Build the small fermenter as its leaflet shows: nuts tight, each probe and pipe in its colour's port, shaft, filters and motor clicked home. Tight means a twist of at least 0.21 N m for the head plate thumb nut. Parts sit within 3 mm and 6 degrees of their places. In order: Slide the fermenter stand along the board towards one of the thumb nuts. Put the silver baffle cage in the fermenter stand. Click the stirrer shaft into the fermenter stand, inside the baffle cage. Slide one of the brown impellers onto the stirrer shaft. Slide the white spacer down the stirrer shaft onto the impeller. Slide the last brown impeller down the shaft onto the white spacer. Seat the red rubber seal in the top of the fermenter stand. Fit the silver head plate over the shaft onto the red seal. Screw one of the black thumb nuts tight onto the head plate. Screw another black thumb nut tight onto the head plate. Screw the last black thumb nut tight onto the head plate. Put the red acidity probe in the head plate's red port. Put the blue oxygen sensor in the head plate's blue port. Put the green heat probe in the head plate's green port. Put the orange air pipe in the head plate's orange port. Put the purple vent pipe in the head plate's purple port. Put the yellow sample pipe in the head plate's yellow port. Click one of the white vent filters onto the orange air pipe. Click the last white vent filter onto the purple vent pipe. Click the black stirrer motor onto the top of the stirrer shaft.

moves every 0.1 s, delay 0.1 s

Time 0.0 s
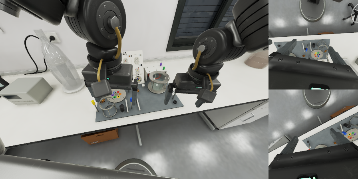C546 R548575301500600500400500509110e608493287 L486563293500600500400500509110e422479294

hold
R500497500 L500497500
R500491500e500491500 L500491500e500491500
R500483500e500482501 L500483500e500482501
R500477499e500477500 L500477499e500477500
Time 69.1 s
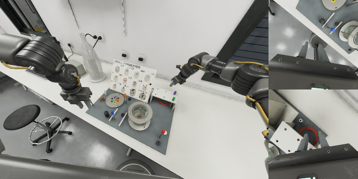C546 R583634390484594530589500546034e611553312 L436605314500600500600500500034e380515302

R524500487500504500500e523496487 L499500499 B500500522
R525500486500504500500e523495485 L499500499 B500500522
R525500484500504500500 L498500499 B501500523
R526500483500504500500 B501500524
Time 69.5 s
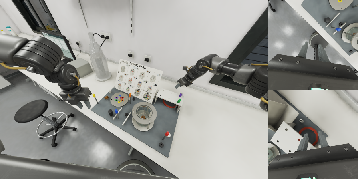C546 R594633385486594531591500541034e620551306 L436604314500600500600500500034e379515302

R526499484500505500500 L499499500500499500500 B500500524
R527500482500505500500 B500500524
R527499481500505500500 L500500499 B501500524
R528500480500505500500 B501500524
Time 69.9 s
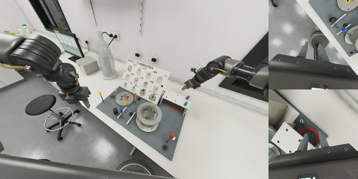C546 R605633378489594533594500534034e630550299 L435603314500600500600500501034e379515301

R527500480499505500500 B501500524
R527500479499505500500 B501500525
R525500479500505500500 L499500499 B501500525
R525500478500505500500 B500500525
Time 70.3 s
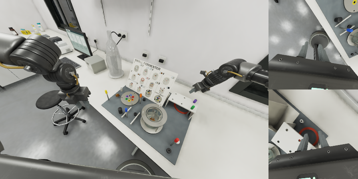C546 R617632370491594533596500527034e639550290 L435603314500600500600500501034e378515301

R525500477500505500500 B500500525
R525500477500505500500 B501500524
R526500477500505500500 B501500524
R525500477500505500500 L501500501 B500500524
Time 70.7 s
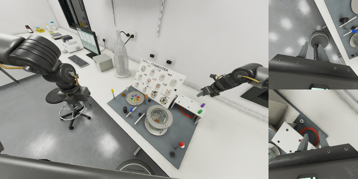C546 R628632360494594534598500520034e647551280 L435603314500600500600500501034e378515301

R523500477500504500500 L501500501 B500500523
R522500476500504500500 B501500523
R521500476500505500500 L500500500 B501500522
R521500476500505500500e510498476 B500500522
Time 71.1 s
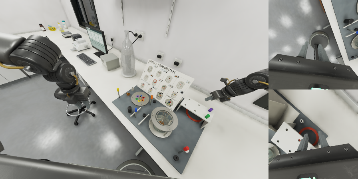C546 R638633350496594534599500513034e653551269 L435603314500600500600500501034e379515301

R520500477500505500500 L501500501 B500500521
R519500477500504501500 L502500500500501500500 B501500520
R519501477499504500500 L501500500 B501500519
R517500478499504500500 L501499501 B500500518
